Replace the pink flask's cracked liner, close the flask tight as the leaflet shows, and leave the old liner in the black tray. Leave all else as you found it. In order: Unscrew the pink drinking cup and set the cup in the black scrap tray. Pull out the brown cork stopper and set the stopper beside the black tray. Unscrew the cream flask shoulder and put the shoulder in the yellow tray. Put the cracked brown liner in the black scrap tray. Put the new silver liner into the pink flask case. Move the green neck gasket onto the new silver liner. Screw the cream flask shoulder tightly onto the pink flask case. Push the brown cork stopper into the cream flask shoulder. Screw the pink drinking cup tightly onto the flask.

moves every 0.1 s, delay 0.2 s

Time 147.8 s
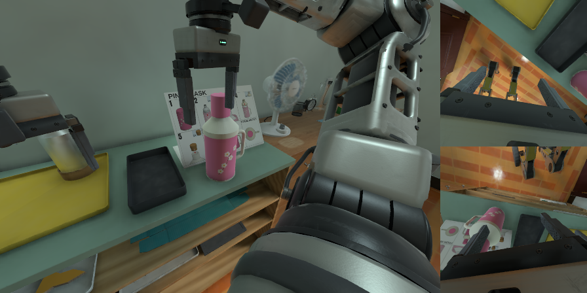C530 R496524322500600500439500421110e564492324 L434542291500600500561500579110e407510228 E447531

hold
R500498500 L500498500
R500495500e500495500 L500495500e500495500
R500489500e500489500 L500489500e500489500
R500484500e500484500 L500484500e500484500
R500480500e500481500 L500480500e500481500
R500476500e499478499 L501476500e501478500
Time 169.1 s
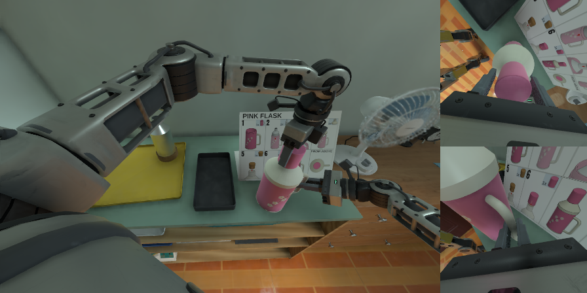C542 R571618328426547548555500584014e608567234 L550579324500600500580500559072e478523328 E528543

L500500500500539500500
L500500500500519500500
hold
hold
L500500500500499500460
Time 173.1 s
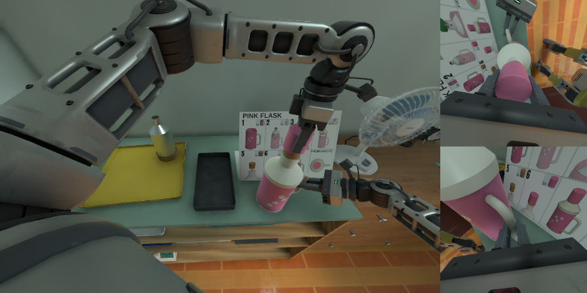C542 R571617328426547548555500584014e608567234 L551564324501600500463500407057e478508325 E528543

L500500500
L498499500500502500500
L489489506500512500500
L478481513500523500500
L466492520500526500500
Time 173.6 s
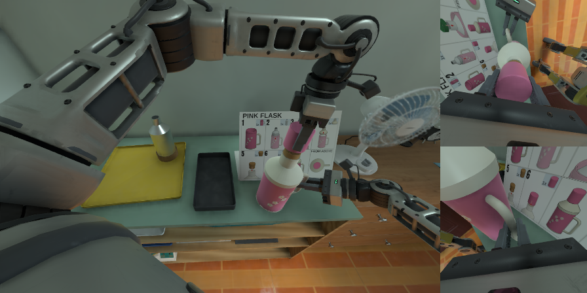C542 R571617328426547548555500584014e608567234 L550563324500600500459500409057e478507324 E528543

L460511524500524500500
L460521525500522500500
L463523524500522500500
L464524524500521501500e467512506
L464524526500521501500e468512503
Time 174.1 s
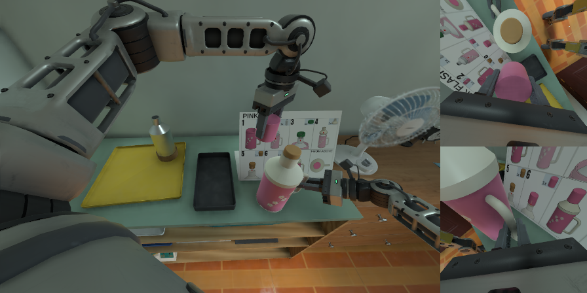C542 R571617328426547548555500584014e608567234 L531565336501600500423501436057e461510330 E528543

L463524526500521500500e468514502
L463525525500521500500
L462526524500521500500
L462527524500522500500
L464529523501523500500
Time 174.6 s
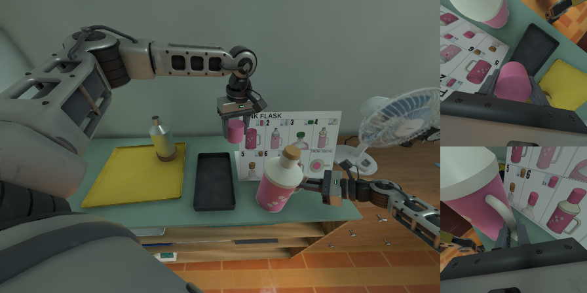C542 R571618328426547548555500584014e608567234 L510579350500600500404500472057e442518332 E528543

L469532520501523500500
L478538515500524500500
L487545511500524500500
L494549505501523500500
L499550501501522500500
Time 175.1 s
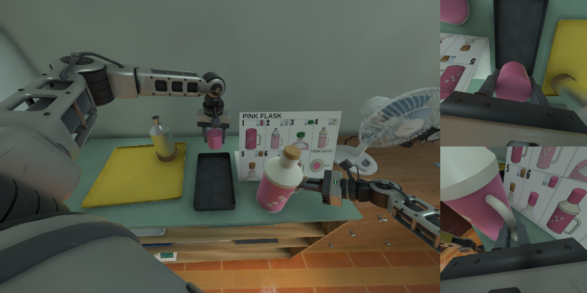C542 R571618328426547548555500584014e608567234 L495595360500600500401500511057e430527330 E528543

L500550500500521500500e511518502
L500550501500520500500
L501545502501518500500
L501539501501515500500
L501528501500509500500
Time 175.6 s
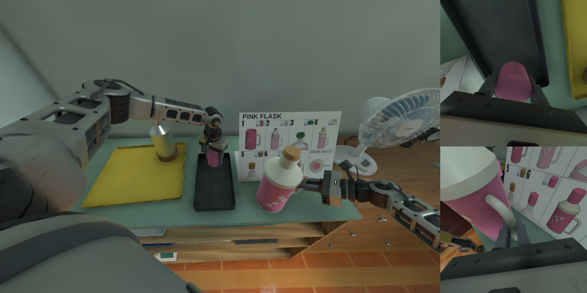C542 R571618328426547548555500584014e608567234 L493626362500600500416500554057e435539331 E528543

L500518500
L500508500
hold
L500501500500500500500
hold
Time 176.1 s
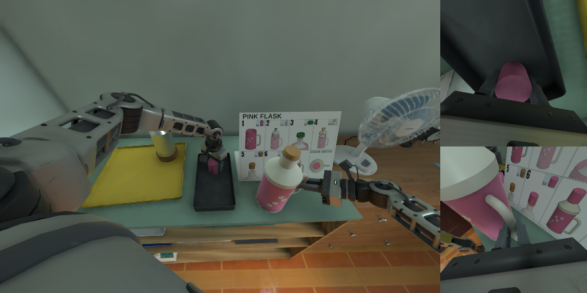C542 R571618328426547548555500584014e608567234 L493637362500600500422500563057e439546331 E528543

L500501500500500500523
hold
hold
hold
L501496501
L501479501
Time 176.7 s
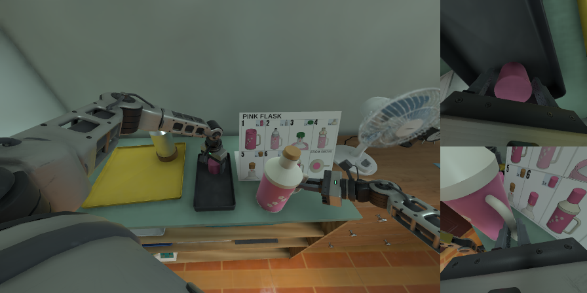C542 R571618328426547548555500584014e608567234 L493637362500600500422500563080e439546331 E528543

L501461501
L500453501
L499451502
L499449502
L500447500e491475498
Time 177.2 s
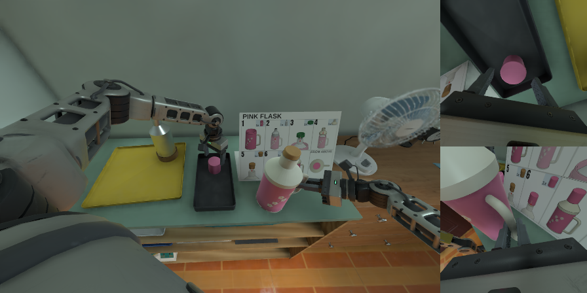C542 R571618328426547548555500584014e608567234 L493620362500600501422500563080e435539331 E528543

L502447499499501500500e494475498
L505448497499503500500
L513452491500508500500
L522458484500513501500
L531468479500518501500
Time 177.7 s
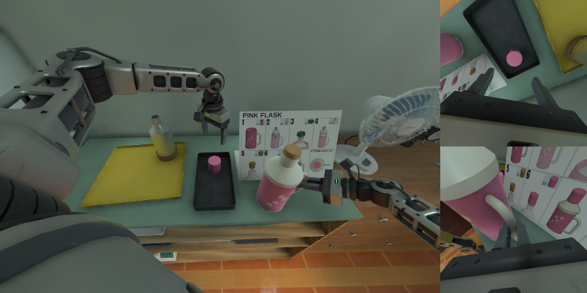C542 R571617328426547548555500584014e609566234 L495590361501600500425500566080e430525330 E528543

L537478476499521500500
L539484474499523500500
L540485473500524500484
L542484472500524500500e535489501
L544483472500524500500e538488499
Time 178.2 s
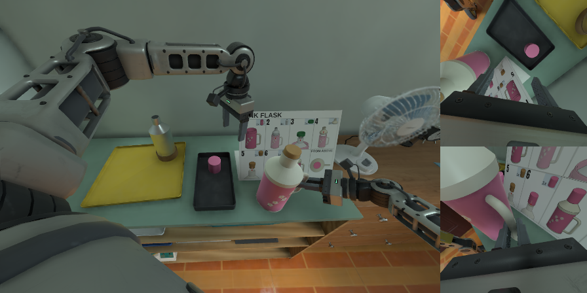C542 R571617328426547548555500584014e609566234 L513575348500600500455500589080e441519332 E528543

L543483472500524500500e539490497
L542484474500524500500
L541485474499524500500
L539487474499524499500
L534496477500520499500
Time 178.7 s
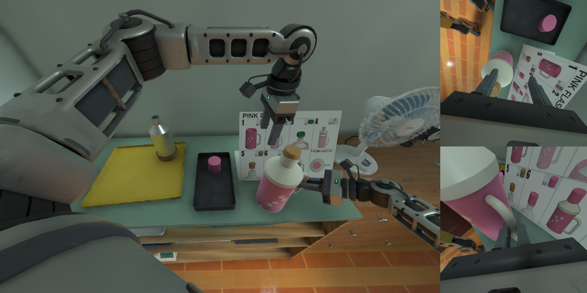C542 R571617328426547548555500584014e608567234 L536566333499600500500500600064e462514330 E528543

L528505482500515500500
L516507490500508500500
L505503497
hold
hold
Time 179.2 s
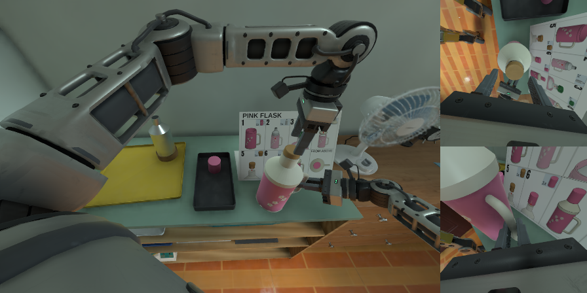C542 R571617328426547548555500584014e608567234 L550565323500600500528500596064e478514326 E528543

hold
hold
L500510501
L499519501
L499521502
L500516502
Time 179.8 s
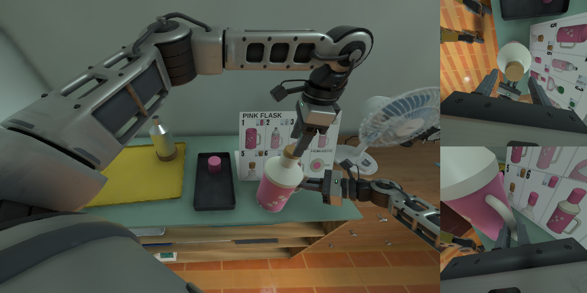C542 R571617328426547548555500584014e608567234 L550568323500600500527500596064e478514326 E528543

L501509501
hold
hold
L500500500500500500460
L500500500500500500460
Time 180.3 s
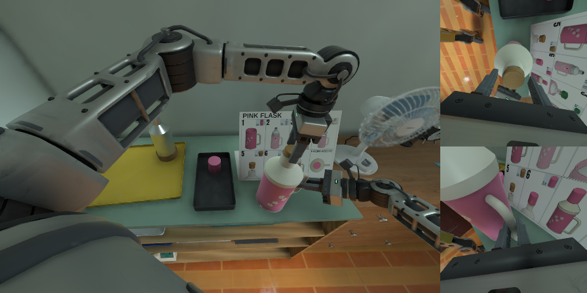C542 R571617328426547548555500584014e608567234 L550574324500600500527500596064e478518327 E528543

L500500500500500500460
L500500500500500500490
L500499500500500500490
L500498501500500500490
L501496501
L501492501
L500490501
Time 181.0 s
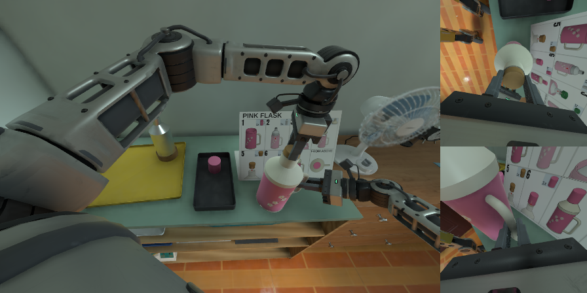C542 R571617328426547548555500584014e608567234 L550574324500600500527500596042e478518327 E528543

L500484501
L501478502
L501484501
L500495500
hold
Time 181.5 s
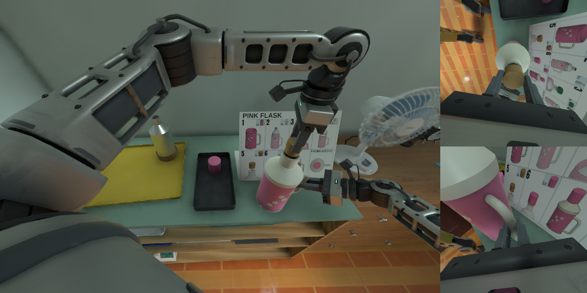C542 R571617328426547548555500584014e608567234 L550566325500600500527500596042e478514326 E528543

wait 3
L500500501
hold
L501501501
hold
hold
L490490509500503500500
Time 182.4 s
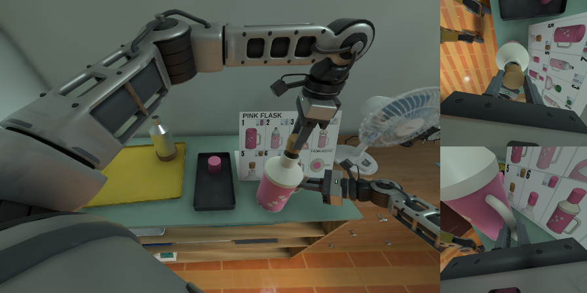C542 R571617328426547548555500584014e608567234 L550565325500600500527500596042e478514326 E528543

L479482518500505500500
L470494526500505500500
L465514530500504500500
L462523532500504500500
L460523531500504501500e463510507
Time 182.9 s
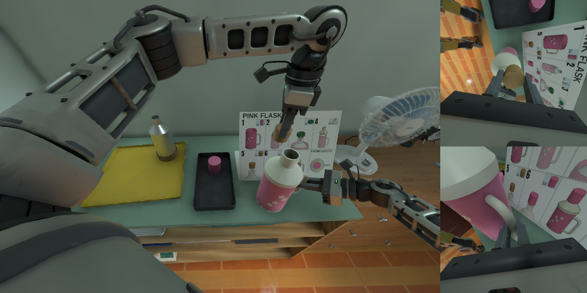C542 R571617328426547548555500584014e608567234 L540562334500600500533499594042e470513329 E528543

L461525529500504501500e466510505
L464526527500504500500
L464526528500504500500
L463525530500504500500
L463524532500504500500
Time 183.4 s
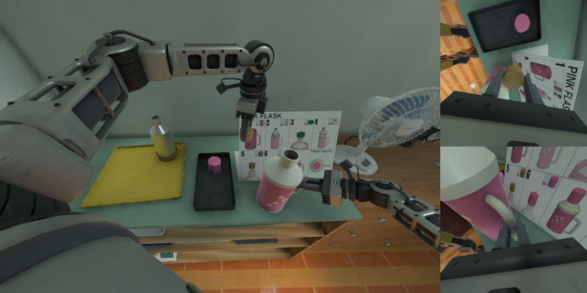C542 R571618328426547548555500584014e608567234 L519576350500600500541500591042e451520333 E528543

L464524532500504500500
L465524531500503501500
L465523531500503501500
L464523530500504500500
L463524530501504500500
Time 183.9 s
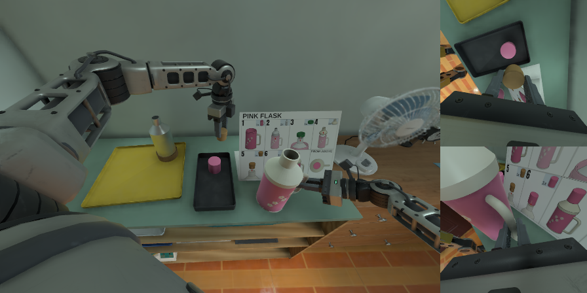C542 R571618328426547548555500584014e608567234 L499590367500600500547500588042e438527332 E528543

L462525531501504500500
L462526532500504500500
L465531530500504500500
L470536525501504500500
L480543518501505500500
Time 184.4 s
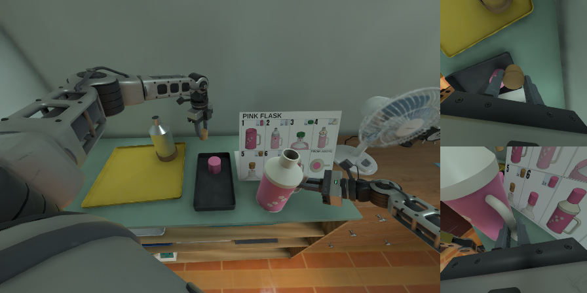C542 R571618328426547548555500584014e608567234 L478604384500600499554500584042e432534331 E528543

L489547513501505500500
L497546506500504500500
L502541501500503500500
L503531499
L502520499
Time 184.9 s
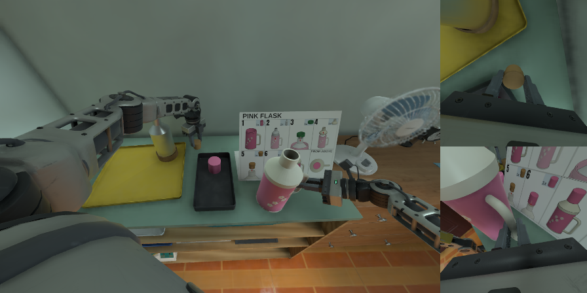C542 R571618328426547548555500584014e608567234 L470628392500600499560500580042e440547331 E528543

L501509500
L501503500
hold
hold
L501501500500500500522
hold
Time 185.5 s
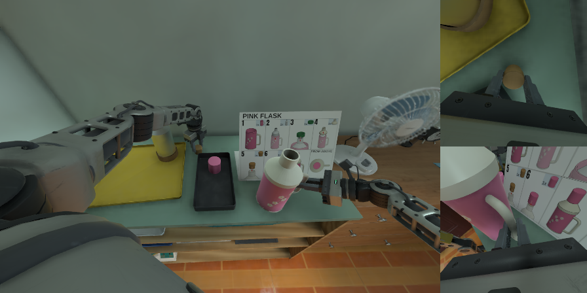C542 R571618328426547548555500584014e608567234 L470635392500600500561500579042e445552330 E528543

hold
hold
L500490500500505500500
L499471500500513500500
L502455496500520500500
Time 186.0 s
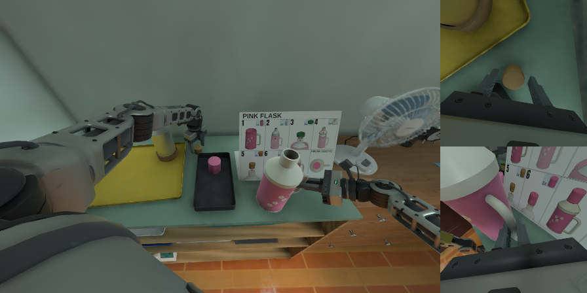C542 R571618328426547548555500584014e608567234 L471635392500600500561500579064e445552330 E528543

L507449489500525500500e473467501
L514453481500526500500
L520461473499526500500
L525468467499525500500
L528472462499524500500
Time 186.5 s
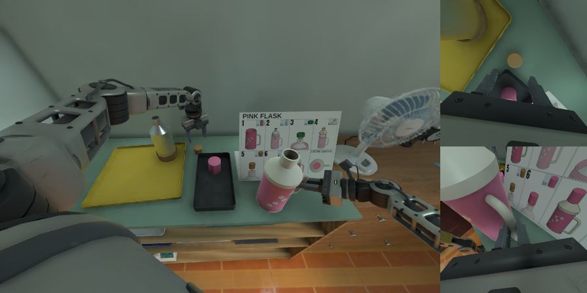C542 R571618328426547548555500584014e608567234 L474613387500600501586499551064e432539330 E528543

L529474460499524500500
L530474461500523500500
L530476462500523500500
L531479462499524501500
L533480462499524500500e516489505
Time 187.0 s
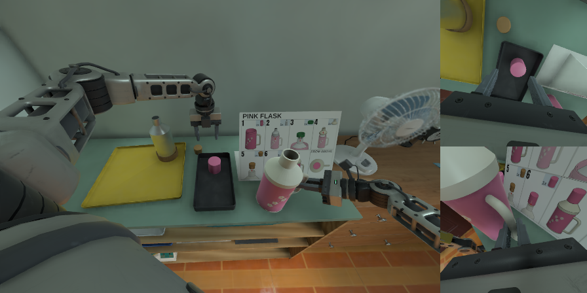C542 R571618328426547548555500584014e608567234 L488597366500600501600499506064e427531329 E528543

L536479463499524500500e520488505
L539478467499523500506e528489506
L543477472499523500500
L544476475500524500500
L544476476500524500500
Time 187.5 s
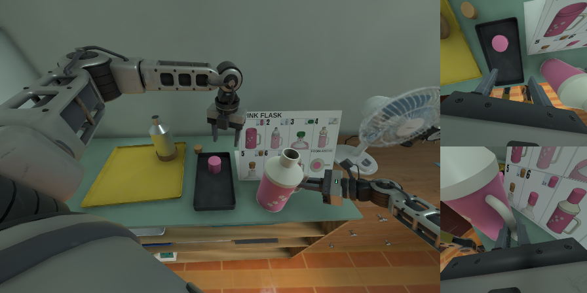C542 R571617328426547548555500584014e609567234 L505585348500600500594500465065e437525332 E528543

L544476477500523500500
L545477478500523500500
L546479479499524500500
L548481479499526500500
L542494482500526499500
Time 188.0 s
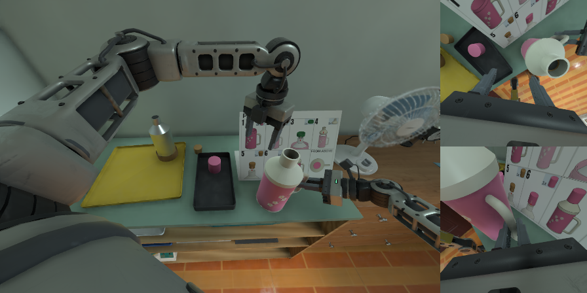C542 R571617328426547548555500584014e608567234 L529572334500600500569500428070e460519332 E528543

L529512487501526499500
L515518493500520500500e514506496
L506510498500509500500
hold
hold
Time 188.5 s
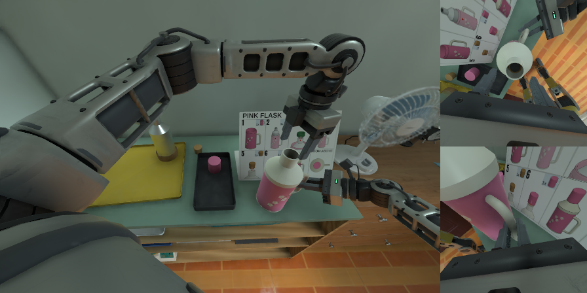C542 R571617328426547548555500584014e608567234 L550570324499600500525500403070e478519327 E528543

hold
L499513500
L499525500
L499527500
L500521499
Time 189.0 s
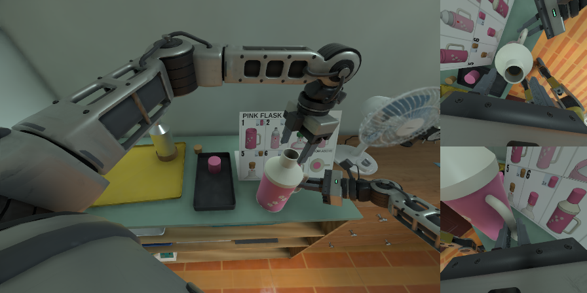C542 R571617328426547548555500584014e608567234 L550575324500600500524500403070e478520328 E528543

L501511500
hold
hold
L500500500500500500460
L500500500500500500460
